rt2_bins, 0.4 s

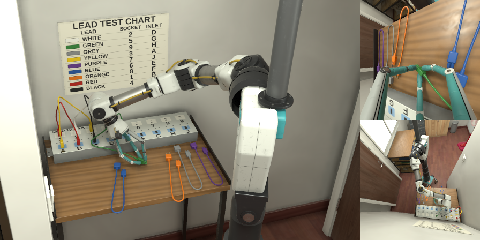R 412 -462 852, -55 2 -83, 82 -16 -55, 17, tips 0 -18 199, 11 5 200, -12 7 199. Base. Camera 100 1110 2116, 9 -83 -56, -99 -12 3

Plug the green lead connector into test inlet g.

0 108 118 174 96 75 100 243 128 139 123 112 119 120 143 120 121 128 128 128
